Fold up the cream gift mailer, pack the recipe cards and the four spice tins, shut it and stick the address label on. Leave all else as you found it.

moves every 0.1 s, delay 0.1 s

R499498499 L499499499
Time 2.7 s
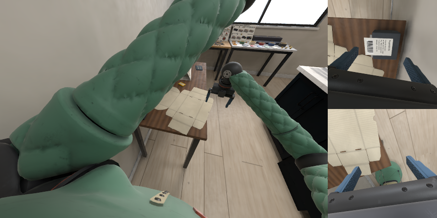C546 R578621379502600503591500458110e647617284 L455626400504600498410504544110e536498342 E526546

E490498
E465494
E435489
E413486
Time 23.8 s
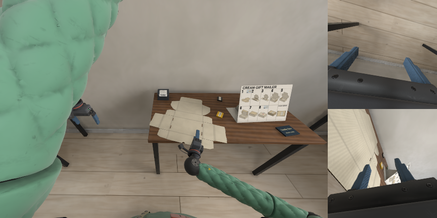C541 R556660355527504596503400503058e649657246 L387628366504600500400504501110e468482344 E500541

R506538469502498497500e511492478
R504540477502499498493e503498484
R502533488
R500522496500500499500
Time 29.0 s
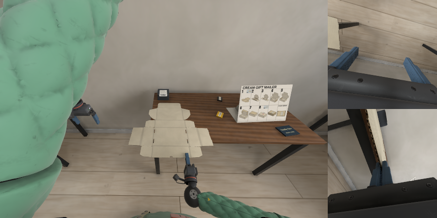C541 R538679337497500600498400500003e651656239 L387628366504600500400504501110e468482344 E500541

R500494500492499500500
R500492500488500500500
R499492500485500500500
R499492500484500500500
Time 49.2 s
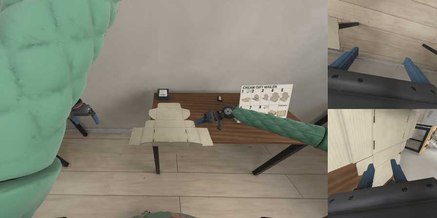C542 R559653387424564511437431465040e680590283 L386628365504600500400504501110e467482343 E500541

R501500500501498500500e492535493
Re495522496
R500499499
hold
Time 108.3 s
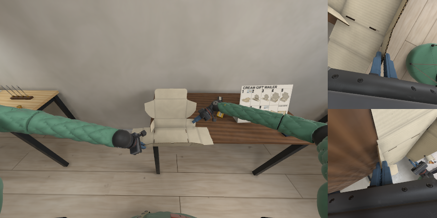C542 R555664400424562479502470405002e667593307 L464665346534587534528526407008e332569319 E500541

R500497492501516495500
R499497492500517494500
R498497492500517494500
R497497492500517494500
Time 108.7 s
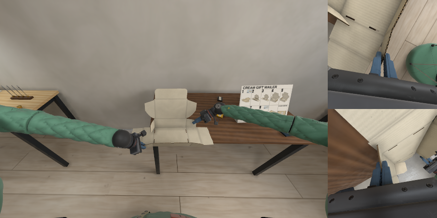C541 R555663398426568497478471407002e673587301 L464665347534587535528526407008e332569319 E500541

R496497491500517495500e506484497
R496497492500517495500
R495497493500516494500
R495497493500517494500
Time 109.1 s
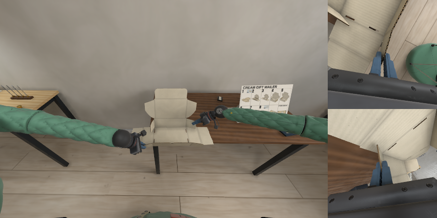C541 R555662394434573515452474416002e676579299 L464665347534587535528526407008e332569319 E500541

R495497492500517494500
R495497492499517494500
R494497493499517494500
R493497493500517494500
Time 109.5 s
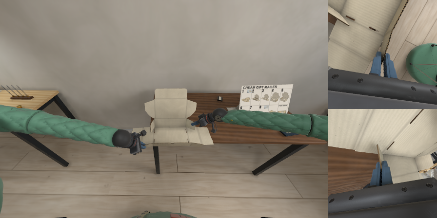C542 R554661391446578530431479431002e677576299 L464665347534587534528526407008e332569319 E500541

R492497494500517494500
R492498495501517494500e491513511
R492498496501517494500
R492498496500517494500
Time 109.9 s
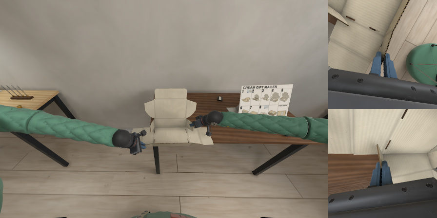C542 R551660389462582543414486451002e674582301 L464666347534587534528526407008e332569319 E500541

R492498496500517494500
R491498496500517494500
R491499496500517494500e480514524
R491499497500517494500e478513527
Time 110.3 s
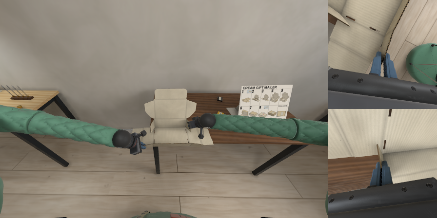C542 R548660387481584550404493474002e668588309 L464666347534587534528526407008e332569319 E500541

R491499498500518494500e476514528
R491499499500518494500
R492499500500517494500
R492500499500517494500
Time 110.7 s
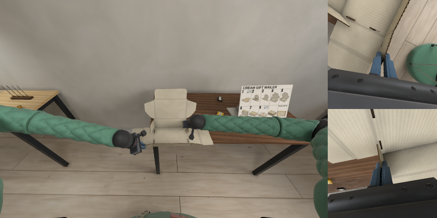C542 R545659386501585553400502500002e658594319 L464666347534587534528526407008e333569319 E500541

R492500499500517494500
R492500500500517494500e469512527
R492500500500517494500
R492500501499517494500
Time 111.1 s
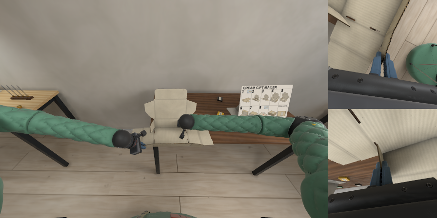C542 R542659385522584550404510526002e646599329 L464665347534587535528526407008e333569319 E500541

R492500502499517494500e467503526
R493501503499517494500e466493529
R493501503499517495500e467490528
R494501503500517494500e467491527
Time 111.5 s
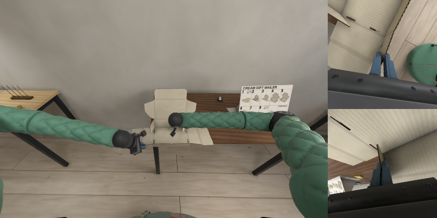C542 R539660386541581542415517549002e633599340 L464666346534587534528526407008e333569319 E500541

R493502503500516494500e467492525
R494501504499516495500e469497520
R495501504499516495500e470496518
R497502503500513496500e475490516
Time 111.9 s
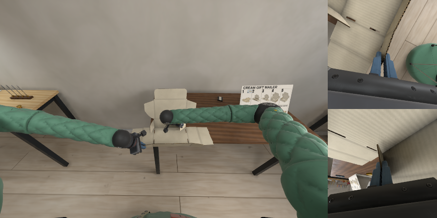C542 R535659387556577529431524569002e621595349 L465665346534587535528526407008e333569319 E500541

R498501502500508497500e481486513
R500501500499504499500e489491508
hold
R501500498500500500500
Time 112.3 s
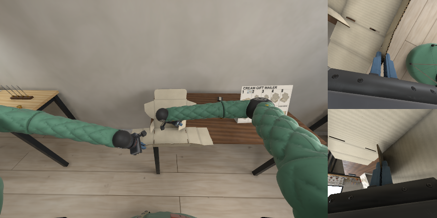C542 R534660388562575523440526576002e617591352 L465666346534587534528526407008e333569319 E500541

hold
hold
hold
hold
R502500497499495501500e501491502
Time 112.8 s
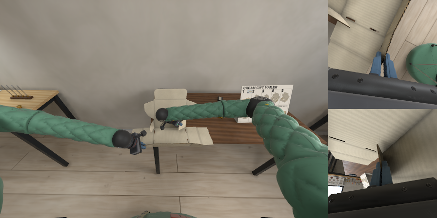C542 R534660388562575523440525576002e617591352 L465666346534587534528526407008e333569319 E500541

R504499496499491503500e507485500
R505498494499487504500
R507498494499484505500
R508498495499483505500
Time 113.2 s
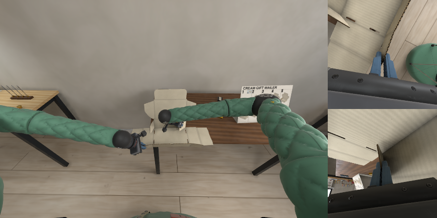C542 R536660386552578534426522564002e624585350 L465666346534587534528526407008e333569319 E500541

R508498495499483505500
R508498495500483506500
R509498495500483506500
R509498496499483505500
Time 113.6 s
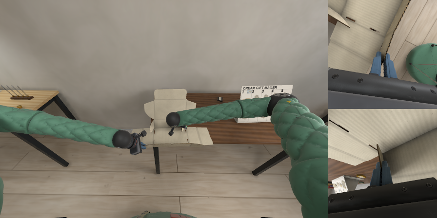C542 R539660385535582545411515543002e636581344 L465666346534587534528526407008e333569319 E500541

R509498497500483505500e527489483
R509499497500482506500e527489481
R509499498500483506500
R509499498499483506500
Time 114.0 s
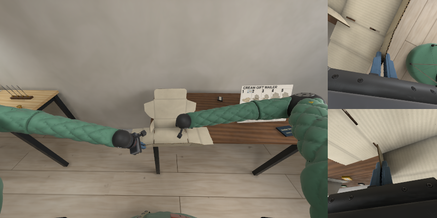C542 R542659385516584551402507518002e648575335 L464665347534587535528526407008e333569319 E500541

R509499498499483506500
R510500499500483505500e526492476
R510500499500483505500e524491476
R510500500500483506500e522491476
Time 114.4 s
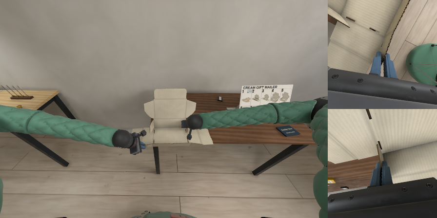C542 R546659386495585553400499492002e660572324 L464666347534587534528526407008e333569319 E500541

R509500500500484505500
R507500501499487504500
R505500501499492502500
R503500501500496501500
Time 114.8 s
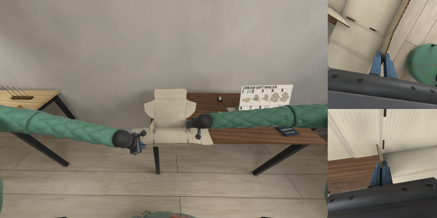C542 R548659387480584550404493473002e667569316 L464665347534587535528526407008e332569319 E500541

hold
hold
R500500500
R500500500500501500538
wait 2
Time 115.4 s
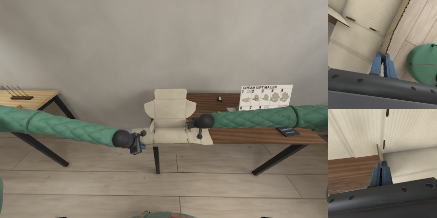C542 R548659387479584550404492472002e667569315 L464666347534587534528526407008e332569319 E500541

hold
hold
hold
hold
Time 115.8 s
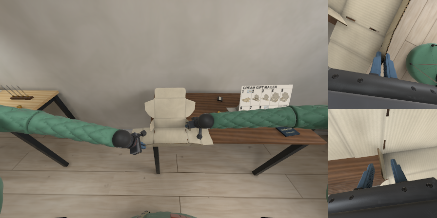C542 R549660387479584550404492472040e667569315 L464666347534587534528526407008e332569319 E500541

hold
hold
R503489492 L500499499500500500492
R506478485500499499500
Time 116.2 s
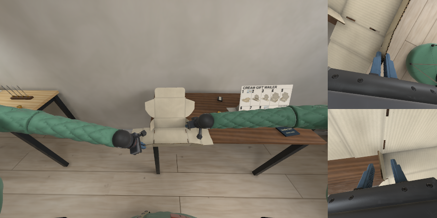C542 R549659387479584550404492472040e668569314 L464666347534587534528526407008e332569319 E500541

R509474477501494498500e511484485
R510477473501489496500
R509484475501485495500
R508492480501483495504
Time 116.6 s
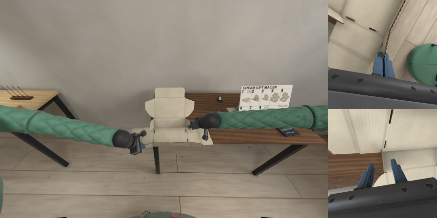C542 R552650377477584548408497462040e675562305 L464666347534588535528526407002e332569319 E500541

R507497482502483495500
R507498484502483495500e507489489
R507499483502482495500e506487490
R506497483501483495500e506490490
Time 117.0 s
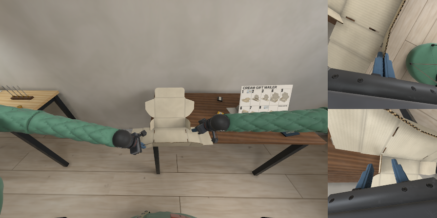C542 R555648371471585544421505439044e679557298 L464665347534588534527526407002e332569319 E500541

R506497482501483494500e507497488
R507499482502483494503e507502486
R507500483502483495500e507501486
R507500483501483495500e507500487
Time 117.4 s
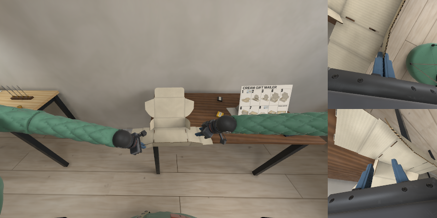C541 R557648364468587538439513421045e683557290 L464666347534588535528526407002e332569320 E500541

R506500482501482495497
R506500483502483495500e504501489
R506499483502483494500e505503488
R507501482501483494500
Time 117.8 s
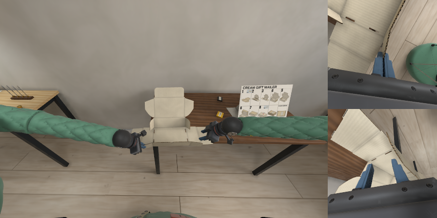C541 R559648357466588532463519409044e686558283 L464665347534588534528526407002e332569320 E500541

R506504483501482494500
R503509486502483495494
R495521492501487496500
R488531498501491497497
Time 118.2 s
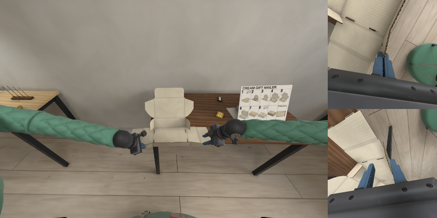C541 R560652350465590525488523403038e686559283 L464666347534588535528526407002e332569320 E500541

R487529502
R491519504
R495509502500500500500
hold
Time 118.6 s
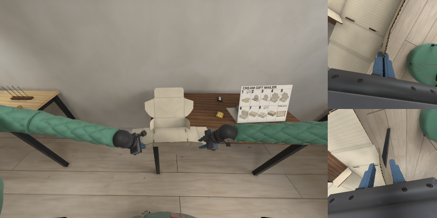C542 R556663351466591524494523403035e682563291 L464666347534588534527526407002e333569319 E500541

hold
hold
R499499499500500500474
hold
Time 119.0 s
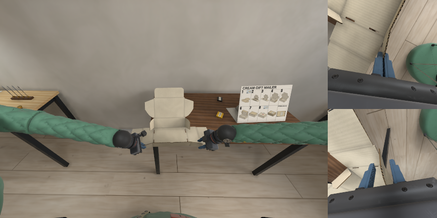C541 R555664351466591524495523403035e682563291 L464666347534588535528526407002e332569320 E500541

hold
hold
hold
hold
L499498501501505500500
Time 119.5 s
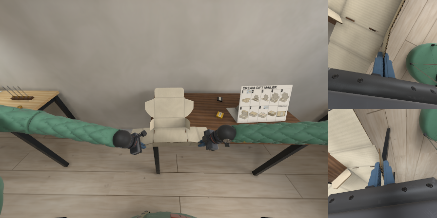C541 R555664351466591524495523403008e682563291 L464666347534588534528526407002e333569320 E500541

L498498504501510501500e499495500
L498497506500514503500e498495500
L498496507500516504500
L499496508500518504500
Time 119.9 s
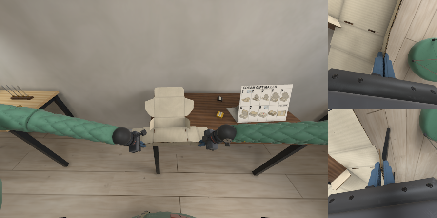C541 R555663351466591524495523403008e682562291 L464665350536589529511527404002e332565320 E500541

L500498508500518504500
L501497508500518504500e509486512
L501497508500519504500e509490511
L501497507500518504500e512488515
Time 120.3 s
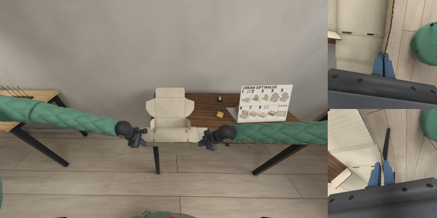C542 R555663351466591523495523403008e682563291 L465664354537591519483527405002e336559324 E500541

L502496508500518504500e512491514
L502497507500518504500e510499511
Re498500505 L503497507500518504500e513496514
L504497506500518504500
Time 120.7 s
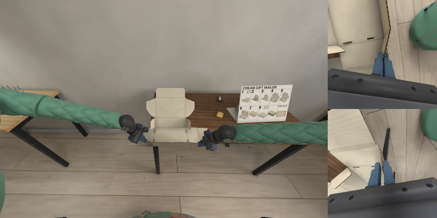C542 R555663351466591523495523403008e682563291 L467663358535593509457524413002e340556329 E500541

L505497507500519505500
L506498505500519505500
L506497505500518504500
L506497505500518504500
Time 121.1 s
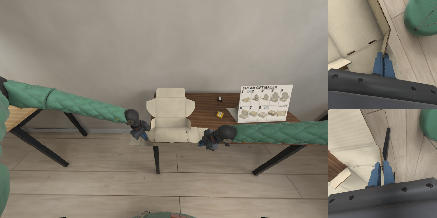C542 R555663351466591524495523403008e682562291 L470662361530595500433521429002e347551336 E500541

L506497505500519505500
L506497504500518504500e523492518
L506498504500518504500
L507498504500518504500
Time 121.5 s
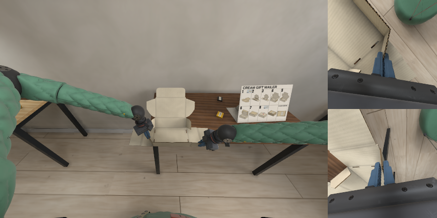C542 R555663351466591523495523403008e682562291 L474661364523597492415516450002e356547343 E500541

L508499503500518505500
L508499502501518505500
L507499502501519504500
L506498501500518504500e525495515
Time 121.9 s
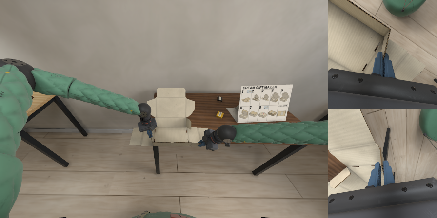C542 R555663351466591523495523403008e682562291 L479661365513598487404510475002e365546349 E500541

L507498500500518505500
L508499499500518505500
L508499499500518505500
L508499498500518504500
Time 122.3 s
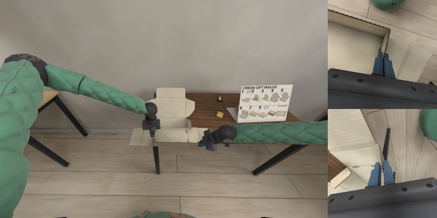C542 R555663351466591523495523403008e682562291 L483662365503599485400503503002e375543354 E500541

L508499497500518504500
L508499497500518505500
L508498497500518505500e529495512
L508499496501518505500e528495511
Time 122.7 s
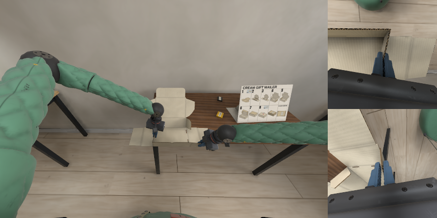C542 R555663351466591524495523403008e682563291 L487662363492599485405497530002e385541359 E500541

L508500495501518504500e528498510
L508500494500519505500e528498511
L507500494500518505500e528498510
L506500494500518505500e527498508
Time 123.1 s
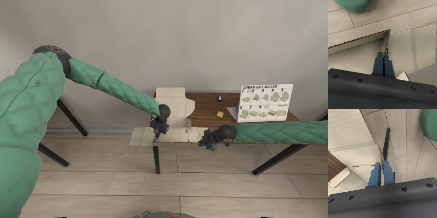C542 R555663351466591524495523403008e681563291 L491663360482598489417491554002e396539363 E500541

L506501493500518505500e525499507
L506500493500518505500e526498507
L506500492500518505500e527498507
R499499499 L505501492500518505500e526498507
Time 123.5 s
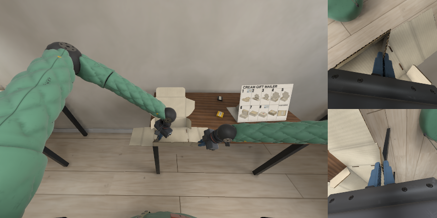C542 R555662351466591524495523403008e681562290 L494663357474596495435486575002e406536365 E500541

L504501492500517505500
L502500494500514504500
L501500495500509503500
L499499497500504502500
